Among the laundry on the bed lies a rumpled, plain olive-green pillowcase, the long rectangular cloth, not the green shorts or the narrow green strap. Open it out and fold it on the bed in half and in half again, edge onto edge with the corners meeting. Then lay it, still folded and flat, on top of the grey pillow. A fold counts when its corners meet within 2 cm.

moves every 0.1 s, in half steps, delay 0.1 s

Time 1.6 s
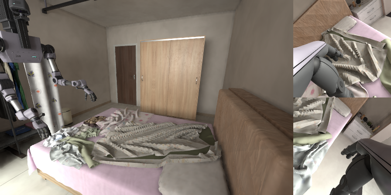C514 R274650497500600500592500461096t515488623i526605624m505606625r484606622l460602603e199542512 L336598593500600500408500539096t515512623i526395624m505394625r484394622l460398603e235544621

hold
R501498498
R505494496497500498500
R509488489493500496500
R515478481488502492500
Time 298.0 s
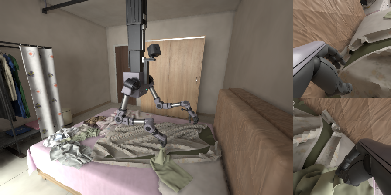C514 R538671490511599504598490485000t511542622i520541622m505551628r489547622l472549610e438625528 L632657571504599491455510589045t515483625i523423625m505423625r487423621l466422610e543619616

R500540500e500540500 L500540500e500540500
R500538500e500540500 L500538500e500540500
R500538500e500540500 L500540500e500542500
R500538500e498542499 L500538500e501542498
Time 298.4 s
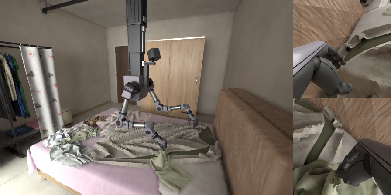C514 R538680490511599504598490485000t511542622i520541622m505551628r489547622l472549610e438634528 L632666571504599491455510589045t515483625i523423625m505423625r487423621l466422610e543628616

R500534500e498542499 L500532500e501542498
R500524500e498534499 L500524500e501534498
R500516500e498522499 L500518500e501522498
R500510500e500510500 L500510500e501510498
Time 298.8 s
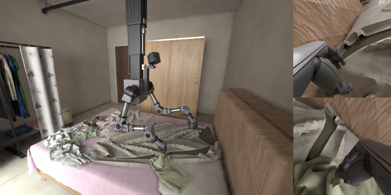C514 R538687490511599504598490485000t511542622i520541622m505551628r489547622l472549610e438643527 L632673571504599491455510589045t515483625i523423625m505423625r487423621l466422610e543637616

hold
hold
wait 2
B500500499
B501501494
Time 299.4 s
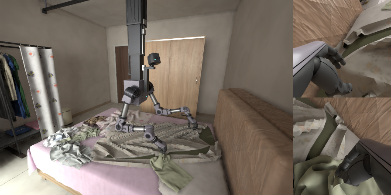C514 R538688490511599504598490485000t511542622i520541622m505551628r489547622l472549610e438644527 L632674571504599491455510589045t515483625i523423625m505423625r487423621l466422610e544638616

B504502485
B506504475
B508505465
B510506457
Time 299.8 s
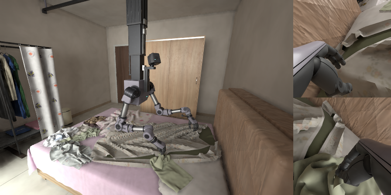C514 R535688487511599503597490480000t511542622i520541622m505551628r489547622l472549610e436644531 L633674562504600491460510591045t515483625i523423625m505423625r487423621l466422610e548638611

B512507449
B514508441
B516509434
B518509427
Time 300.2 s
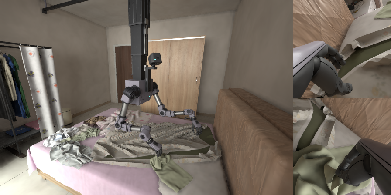C514 R527688480512599502594490467000t511542622i520541622m505551628r489547622l472549610e435644536 L634674542502600490472510596045t515483625i523423625m505423625r487423621l466422610e556638603

B518510423
B518510421
L498500501500500500500 B519511418
Rt508526487 B520511418
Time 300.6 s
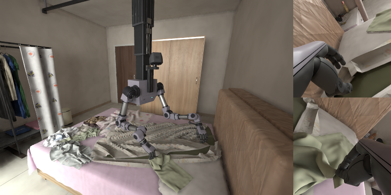C514 R511688472512599499584490446000t510543622i520541622m505552628r489547622l472549610e434644547 L629674508500600490494510599045t515483625i523423625m505423625r487423621l466422610e567638585

B520510418
L502500498 B519510423
B518510426
B517509427
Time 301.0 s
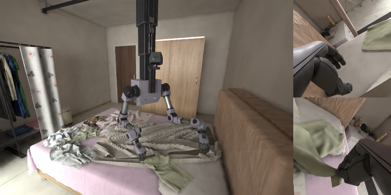C514 R493688467511599496569490428000t510545621i520541622m505552628r489547622l472549610e436644559 L616674474498600491518510598045t515483625i523423625m505423625r487423621l466422610e574638564

B515508433
B514508440
B512507448
B510506457
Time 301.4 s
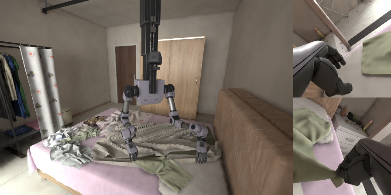C514 R477688467510599494553490416000t510545621i520541622m505551628r489547622l472549610e440644568 L599674449496600491538510592045t515483625i523423625m505423625r487423621l466422610e576638545

B508505466
B506504476
B504502485
hold
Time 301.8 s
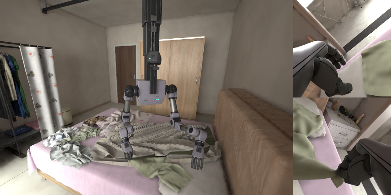C514 R469688468509599493543490410000t510545621i520541622m505551628r489547622l472549610e443644573 L588674437495600492547510588045t515483625i523423625m505423625r487423621l466422610e576638535

hold
hold
hold
hold
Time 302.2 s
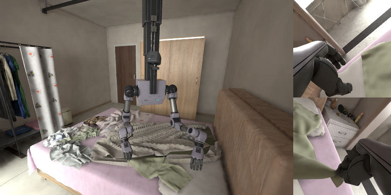C514 R468688469509599493542490410000t510545621i520541622m505551628r489547622l472549610e443644573 L587674436495600492548510587045t515483625i523423625m505423625r487423621l466422610e575638535

hold
hold
hold
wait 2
L493520505502510499500
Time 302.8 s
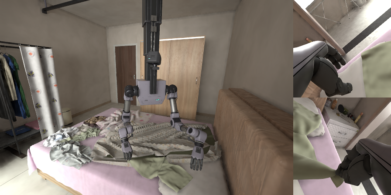C514 R468688468509599493542490410000t510545621i520541622m505551628r489547622l472549610e443644573 L587674436495600492548510587045t515483625i523423625m505423625r487423621l466422610e575638535

L487544510503520497500
L484558515505524496500
L481564516505528496500
L481564516505530496500
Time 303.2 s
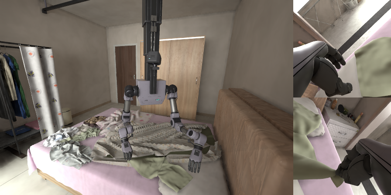C514 R468688468509599493542490410000t510545621i520541622m505551628r489547622l472549610e443644573 L585682438496600494558507581045t515483625i523423625m505423625r487423621l466422610e575638534

L482558514505528496500
L485552510503520497500
L488546507501514497500
L492538507
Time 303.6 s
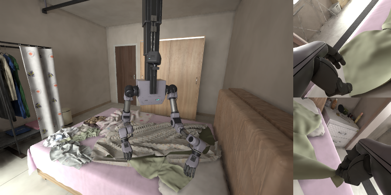C514 R468688468509599493542490410000t510545621i520541622m505551628r489547622l472549610e443644573 L581695441498600498573503568045t515483625i523423625m505423625r487423621l466422610e575636531

L495532504
L497530503
L498524501500500500500
L498514501
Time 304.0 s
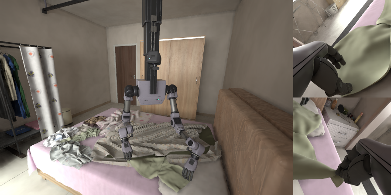C514 R468688469509599493542490410000t510545621i520541622m505551628r489547622l472549610e443644573 L580702442498600498575502566045t515483625i523423625m505423625r487423621l466422610e575636530

hold
hold
L501502502
L500506500
L500510500
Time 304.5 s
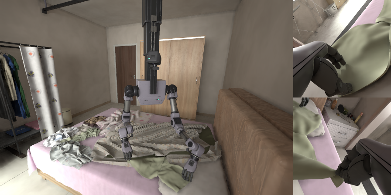C514 R468688468509599493542490410000t510545621i520541622m505551628r489547622l472549610e443644573 L580704442498600498575502566045t515483625i523423625m505423625r487423621l466422610e575635530

L500510500
L500514500
hold
L499508503
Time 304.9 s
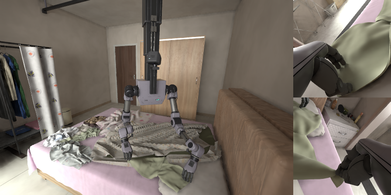C514 R468688468509599493542490410000t510545621i520541622m505551628r489547622l472549610e443644573 L580706442499600499575502566046t515484625i523423625m505423625r487423621l466422610e575635529

hold
hold
Lt499499499m500499500
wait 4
L499508503502500499500t498499501
L499508503503500497500
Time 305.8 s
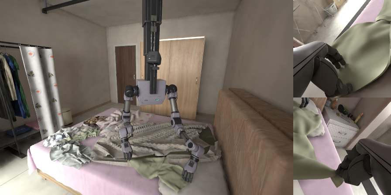C514 R468688468509599493542490410000t510545621i520541622m505551628r489547622l472549610e443644573 L580706442499600499575502566046t516484624i523423625m505423625r487423621l466422610e575635529

hold
Lt499498500i500502500m500501500r500501500l500501500
Lt500495500i500505500m500505500r500505500l501504500
hold
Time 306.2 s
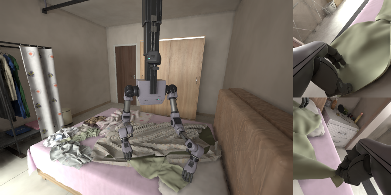C514 R468688468509599493542490410000t510545621i520541622m505551628r489547622l472549610e443644573 L580706442500600500575500566046t515484624i523423625m505423625r487423621l466422609e574635528

Lt500495500i500505500m500505500r500505500l501504500
Lt500494500i500505500m500505500r500505500l501504500
Li500505500m500505500r500505500l501504500
Lt499499500i499506500m500505500r500505500l501505500
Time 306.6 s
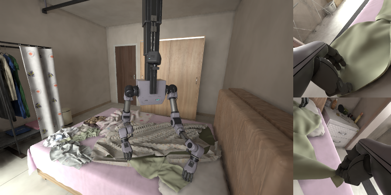C514 R468688468509599493542490410000t510545621i520541622m505551628r489547622l472549610e443644573 L580706442500600500575500566040t516483625i523427626m505428625r487430621l467428610e574635528

Li499506500m500505500r500505500l501505500
Li499507499m500505500r500505500l501505500
L500508504i499508499m500505500r500505500l501505500
Lm500505500r500505500l501506500
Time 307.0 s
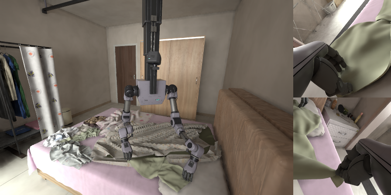C514 R468688468509599493542490410000t510545621i520541622m505551628r489547622l472549610e443644573 L580706442500600500575500566037t515484625i522431626m505434625r488436621l468434610e574635528

Li499506500m500505500r500505500l501506500
Li499505500m500506500r500505500l501506500
Li499506500m500506500r500505500l501506500
Li499508499m500506499r500505500l501506500
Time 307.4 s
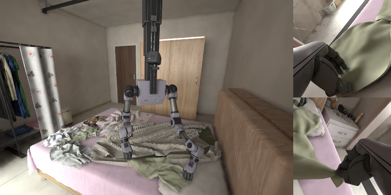C514 R468688468509599493542490410000t510545621i520541622m505551628r489547622l472549610e443644573 L580706442500600500575500566031t515484625i522436626m505440626r488442622l470441610e574635528

L502510506i499509499m500506500r500505500l501506500
Li500503499m500505500r500505500l501506500
Lm500505500r500505500
Lm500506499r500504500l501503499
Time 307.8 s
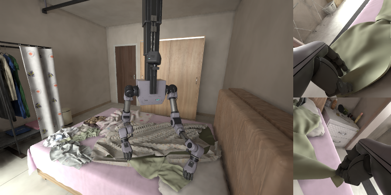C514 R468688468509599493542490410000t510545621i520541622m505551628r489547622l472549610e443644573 L580706442500600500575500566025t515484625i521441626m505448626r489449622l471449610e574635528

Lt501481497i499510497m500503498r500502500l500501499
Lt502468492i499517494m500505496r500501500
Lt503459487i498522492m500507496r500501500
L498500501t503469488m500508496
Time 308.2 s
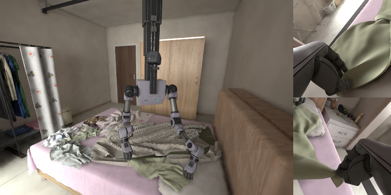C514 R468688468509599493542490410000t510545621i520541622m505551628r489547622l472549610e443644573 L580706442501600500575500566006t515472623i521449623m505452624r489452622l472451609e574635528

L498500501i499514494m500509496
L499506503t503474489i499516494m500510496
L499506503t503473488i499517493
Lt503472488i499517493
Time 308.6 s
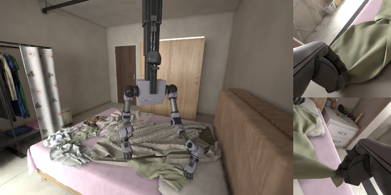C514 R468688468509599493542490410000t510545621i520541622m505551628r489547622l472549610e443644573 L580706442500600500575500566000t516466623i521452624m505454624r489453622l472451609e575635528

L497504503t503470487i499518492
hold
L500504504t503469487i499518491
L501502504t503468486
